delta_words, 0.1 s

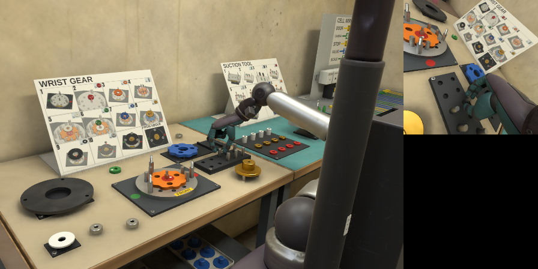R 84 443 1087, -5 100 1, -97 -6 23, 17, tips 15 31 124, 24 62 125, 6 63 125, -10 40 66, -22 39 60. Base. Camera 1338, 2 34 94, 100 -5 0

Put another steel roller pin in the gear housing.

R right 0 close 10t500505500i500495500m500495500l500500500 B500500500
